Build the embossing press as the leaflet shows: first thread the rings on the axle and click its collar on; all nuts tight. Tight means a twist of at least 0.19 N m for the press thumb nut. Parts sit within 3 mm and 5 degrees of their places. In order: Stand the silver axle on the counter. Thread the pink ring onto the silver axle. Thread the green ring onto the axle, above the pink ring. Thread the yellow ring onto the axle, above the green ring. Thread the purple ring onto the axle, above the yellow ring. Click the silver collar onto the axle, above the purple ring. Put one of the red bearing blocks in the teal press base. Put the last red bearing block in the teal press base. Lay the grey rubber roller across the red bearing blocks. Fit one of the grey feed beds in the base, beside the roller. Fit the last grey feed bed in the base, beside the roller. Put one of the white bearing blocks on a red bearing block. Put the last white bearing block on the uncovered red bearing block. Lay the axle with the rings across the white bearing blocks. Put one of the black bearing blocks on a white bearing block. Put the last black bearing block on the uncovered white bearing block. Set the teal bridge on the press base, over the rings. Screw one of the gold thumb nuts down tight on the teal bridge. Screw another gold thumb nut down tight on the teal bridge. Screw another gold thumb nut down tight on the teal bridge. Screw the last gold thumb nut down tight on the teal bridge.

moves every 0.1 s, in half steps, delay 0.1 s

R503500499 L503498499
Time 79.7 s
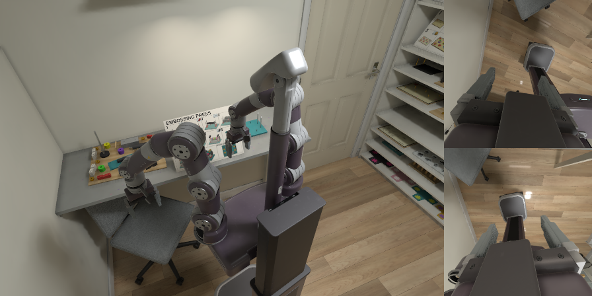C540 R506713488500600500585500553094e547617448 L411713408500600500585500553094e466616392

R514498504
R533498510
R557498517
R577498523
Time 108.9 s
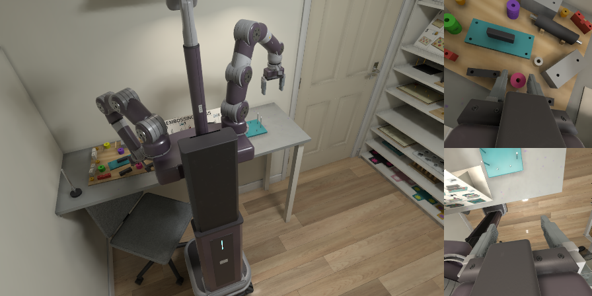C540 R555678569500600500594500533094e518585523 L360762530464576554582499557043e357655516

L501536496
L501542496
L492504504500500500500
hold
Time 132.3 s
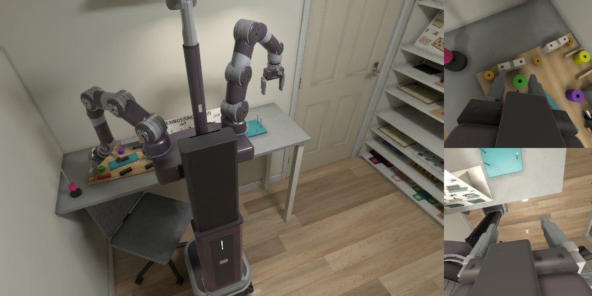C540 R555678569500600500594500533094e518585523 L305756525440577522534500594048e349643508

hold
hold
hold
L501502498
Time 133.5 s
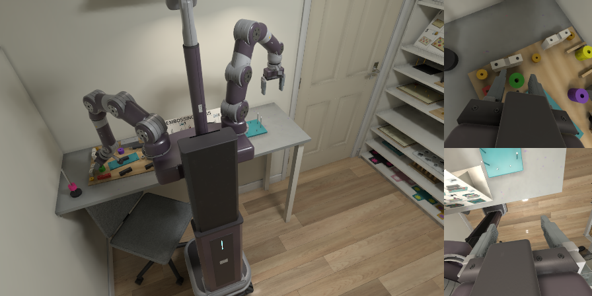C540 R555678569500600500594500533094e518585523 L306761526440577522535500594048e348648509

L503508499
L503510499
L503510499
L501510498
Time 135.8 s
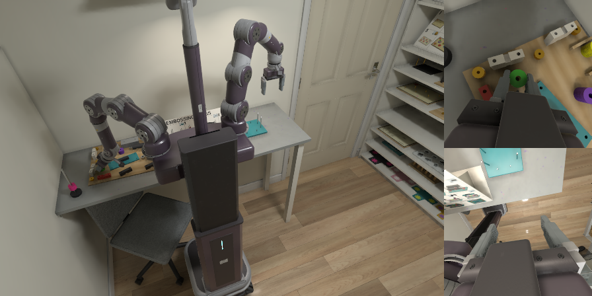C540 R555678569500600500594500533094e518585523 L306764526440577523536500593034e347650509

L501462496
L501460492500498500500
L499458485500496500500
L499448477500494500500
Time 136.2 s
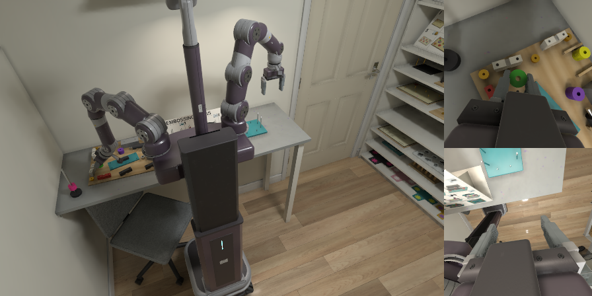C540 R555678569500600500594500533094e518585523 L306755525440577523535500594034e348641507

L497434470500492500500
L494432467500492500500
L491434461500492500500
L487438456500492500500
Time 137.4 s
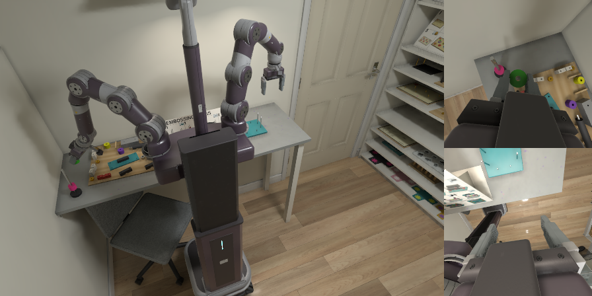C540 R555678569500600500594500533094e518585523 L294721495437577512517499598034e356611483

L474458443499490502500
L480470458500492500500
L485482474
L487498487
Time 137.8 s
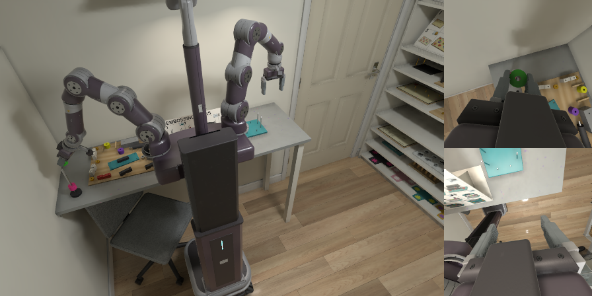C540 R555678568500600500594500533094e518585523 L289714484436577508511499599034e358608477

L486512498
L485516501
L487516502
L489514501
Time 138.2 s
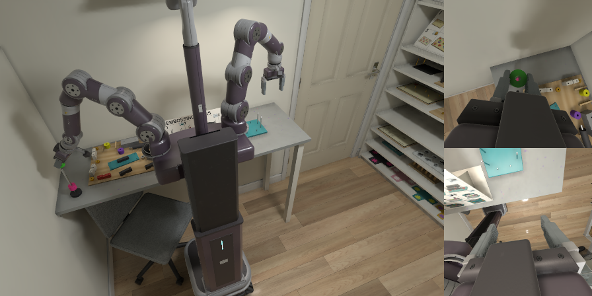C540 R555678569500600500594500533094e518585523 L286716483436577508511499599034e355611477

L491512501
L494508500
L496506501
hold
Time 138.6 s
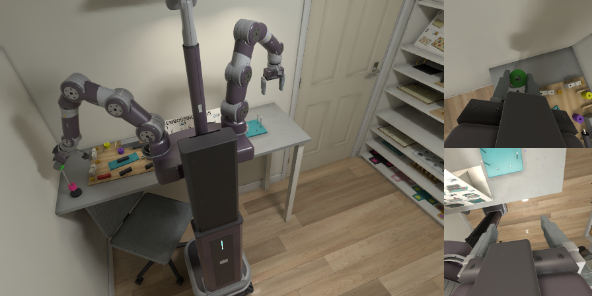C540 R555678569500600500594500533094e518585523 L284719484436577508511499599034e353614477

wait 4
L502498501
hold
hold
hold
L504500499
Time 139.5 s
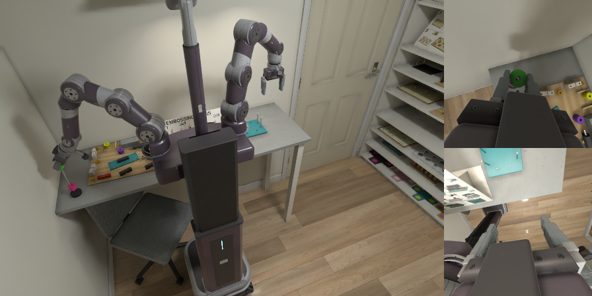C540 R555678569500600500594500533094e518585523 L284719484436577508511499599034e353614477

L504502499
L502502501
L502504501
L503504499
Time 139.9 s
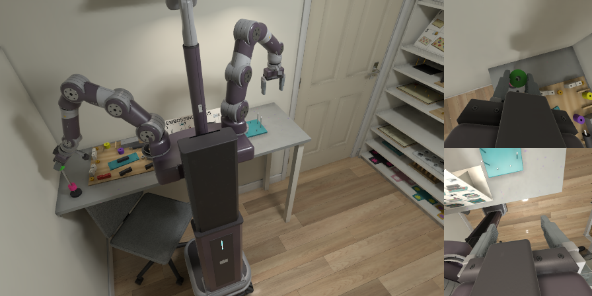C540 R555678569500600500594500533094e518585523 L284720484436577508511499599034e352614478

L503504499
L503502499
L503502499
L503502499
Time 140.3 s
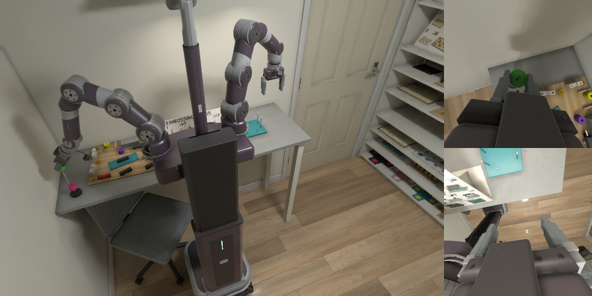C540 R555678569500600500594500533094e518585523 L284721484436577508511499599034e352615477

L502502501
L502502501
L501502498
L501502498
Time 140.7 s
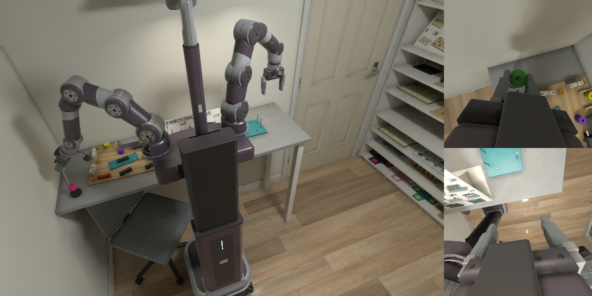C540 R555678569500600500594500533094e518585523 L284722484436577508511499599034e351616477

L503504499
L502502501
L502502501
L502502501
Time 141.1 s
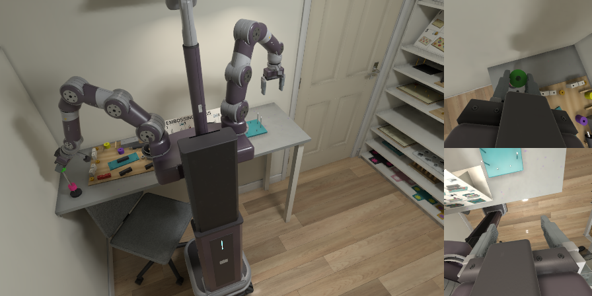C540 R555678569500600500594500533094e518585523 L284723484436577508511499599034e351617478

L503502499
L503504499
L502506501
L500508500
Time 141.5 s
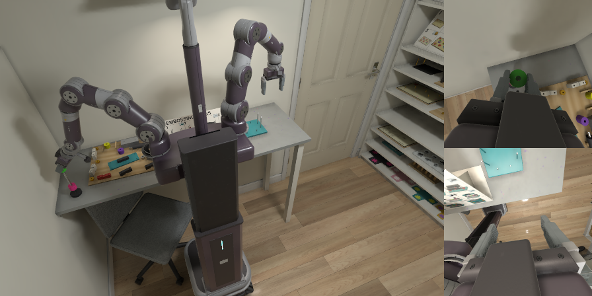C540 R555678569500600500594500533094e518585523 L284725484436577508511499599034e350618478

L501508498
L503508499
L503508499
L503510499
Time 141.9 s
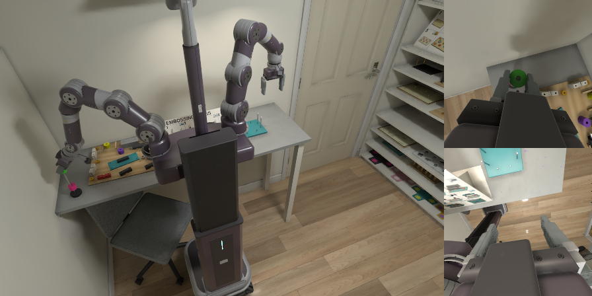C540 R555678569500600500594500533094e518585523 L284727484436577508511499599034e349619478

L503510499
L502510501
L502508501
L503508499
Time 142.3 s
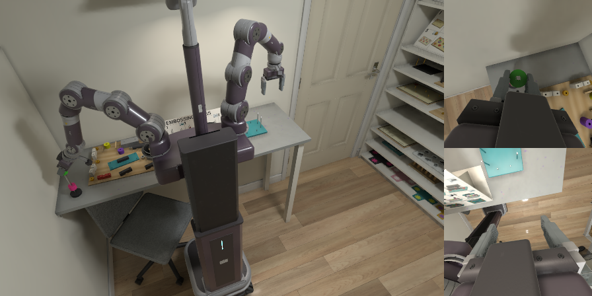C540 R555678569500600500594500533094e518585523 L284730484436577508511499599034e348621478

L503508499
L503508499
L503508499
L503510499
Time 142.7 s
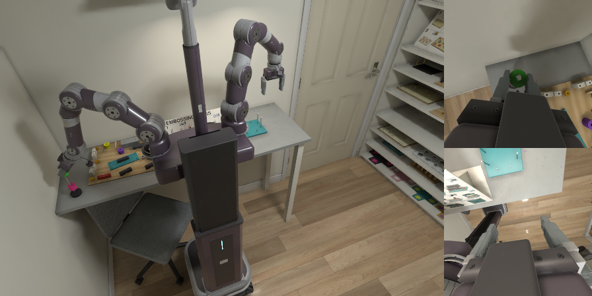C540 R555678569500600500594500533094e518585523 L284732484436577508511499599034e347623478

L502510501
L502508501
L503508499
L503508499
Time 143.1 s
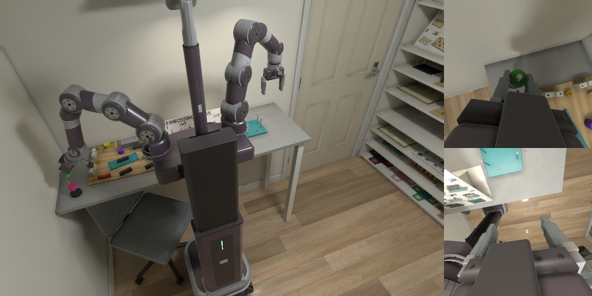C540 R555678569500600500594500533094e518585523 L284735484436577508511499599034e346625478

L501508498
L500508500
L502510501
L503510499
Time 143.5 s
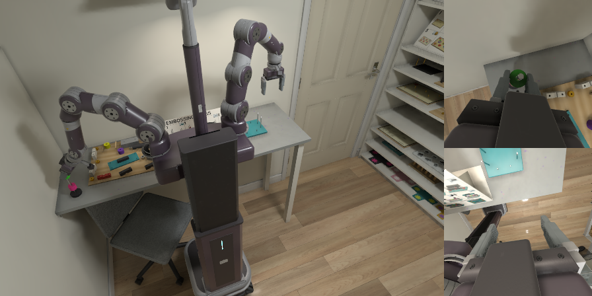C540 R555678569500600500594500533094e518585523 L284737484436577508511499599034e345628478

L503508499
L503508499
L502508501
L502508501
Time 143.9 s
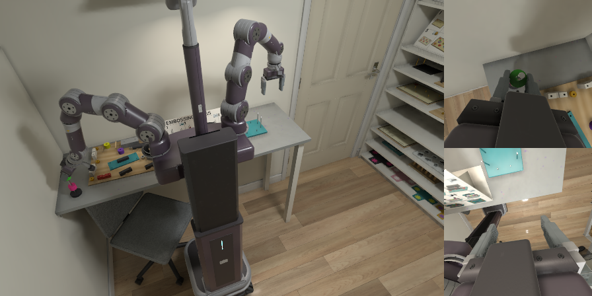C540 R555678569500600500594500533094e518585523 L284739484436577508511499599034e344630478

L503510499
L503510499
L503508499
L503508499
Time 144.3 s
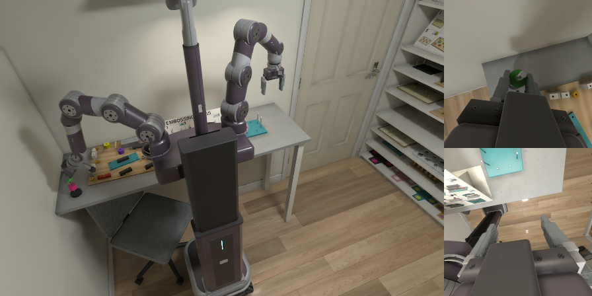C540 R555678569500600500594500533094e518585523 L284742484436577508511499599034e343632478

L503508499
L502508501
L502508501
L503508499
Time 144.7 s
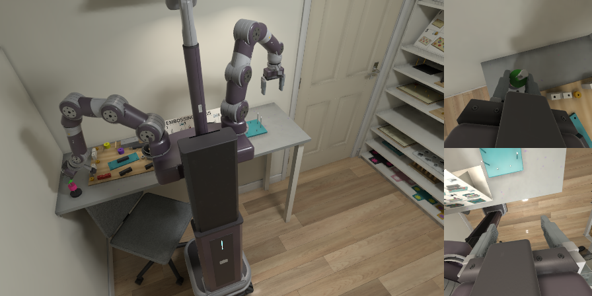C540 R555678569500600500594500533094e518585523 L284744484436577508511499599034e342634478

L503508499
L503508499
L502510501
L502508501
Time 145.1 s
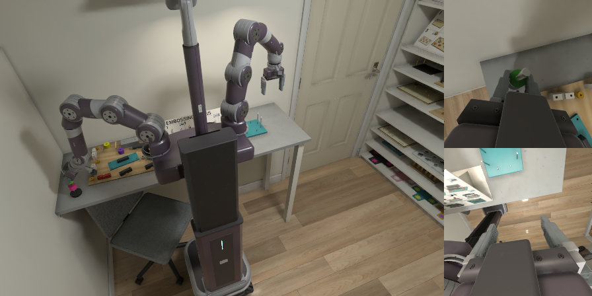C540 R555678569500600500594500533094e518585523 L284747484436577508511499599034e341636478

L503508499
L503508499
L503508499
L503508499
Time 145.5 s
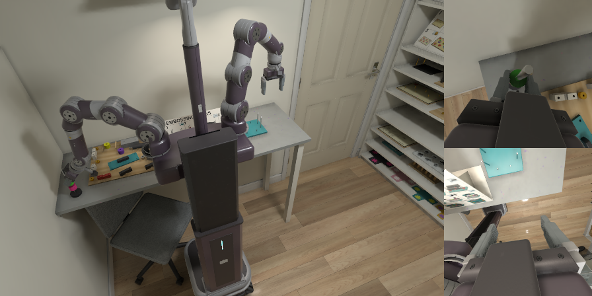C540 R555678569500600500594500533094e518585523 L284749484436577508511499599034e341638478

L503508499
L502508501
L502504501
L502502501
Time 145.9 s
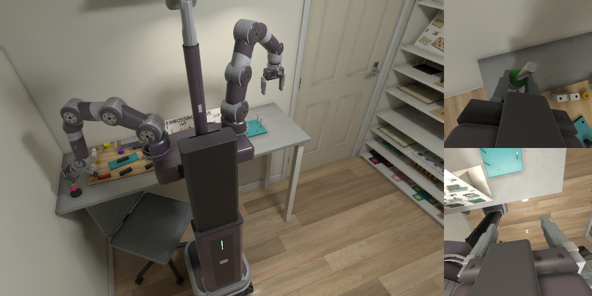C540 R555678569500600500594500533094e518585523 L284751484436577508511499599034e340640478

L503502499
L503502499
hold
L502502501
L502504501
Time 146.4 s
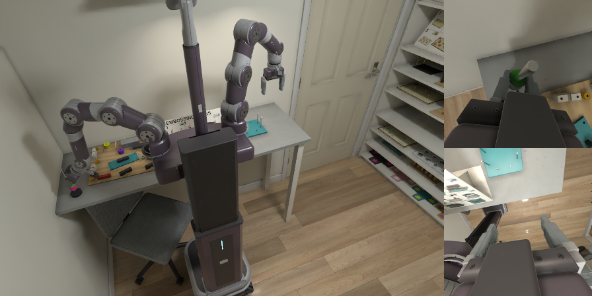C540 R555678569500600500594500533094e518585523 L284752484436577508511500599034e340641478

L503498499
hold
hold
L500498500
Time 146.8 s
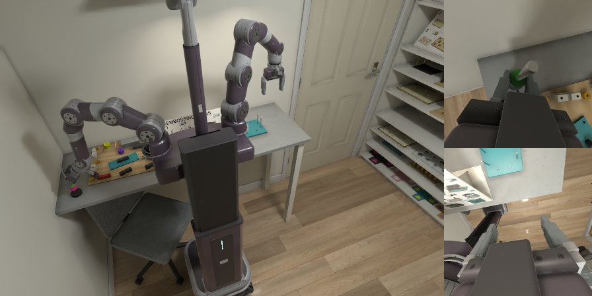C540 R555678569500600500594500533094e518585523 L284752484436577508511499599034e340641478

hold
hold
L500498500500500500514
hold
hold
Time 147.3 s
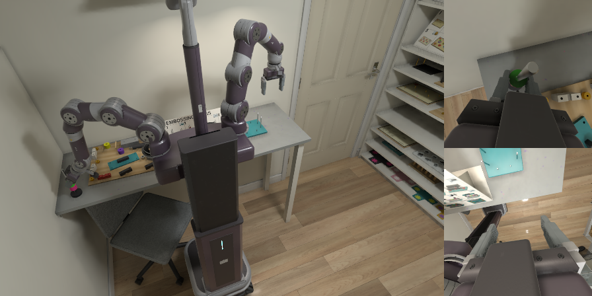C540 R555678569500600500594500533094e518585523 L284752484436577508511500599048e340641478

hold
L504498499
L507498498
L513496498
L521494499
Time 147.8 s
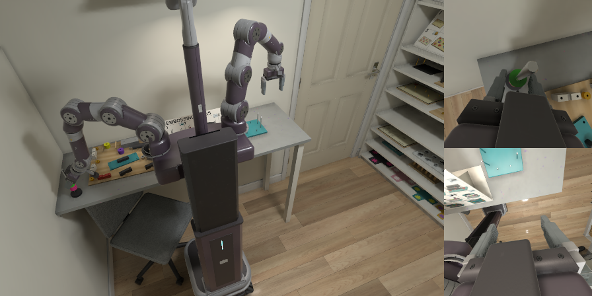C540 R555678569500600500594500533094e518585523 L285751484436577508511500599048e340640478

L530494497
L542490495
L546486494
L542484495
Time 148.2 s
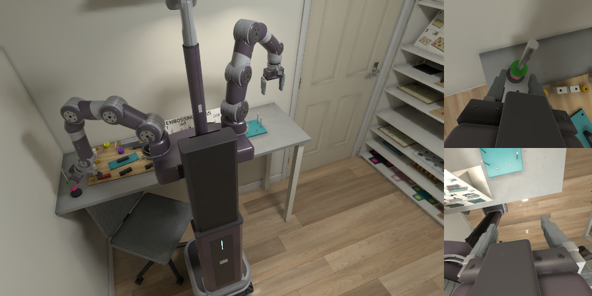C540 R555678569500600500594500533094e518585523 L292750483436577508511500599048e342637478

L533486494
L518492497
hold
hold
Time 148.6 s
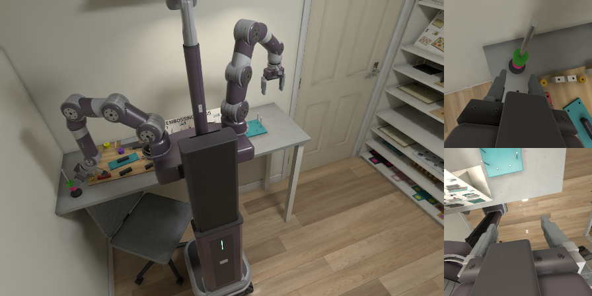C540 R555678568500600500594500533094e518585523 L298747482436577508511500599048e343635478

hold
hold
L507494517500504500500
L514490536500508500500
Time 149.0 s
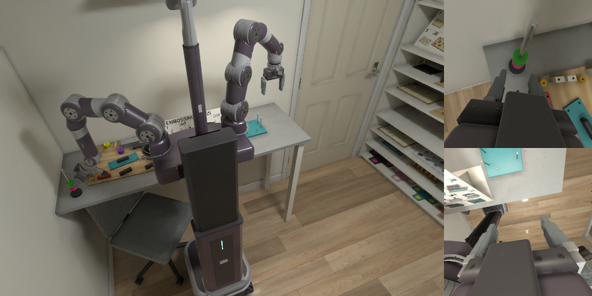C540 R555678568500600500594500533094e518585523 L298748483436577508512500599048e343634479

L518486554500512500500
L520482568500516500500
L520482574500516500500
L520484574500516500500
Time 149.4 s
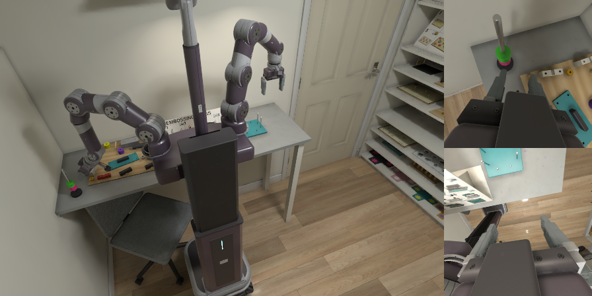C540 R555678569500600500594500533094e518585523 L302745496438577514521500598048e346631488

L521484572500518500500
L521486572500518500500
L514490574502518501500
L509496575502518501500
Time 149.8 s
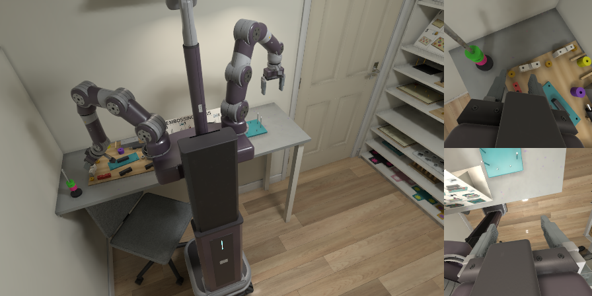C540 R555678569500600500594500533094e518585523 L306742512439577521533501594048e350629498

L503502575500518500500
L495506574500518500500
L492512571502518501500
L490514570502518501500
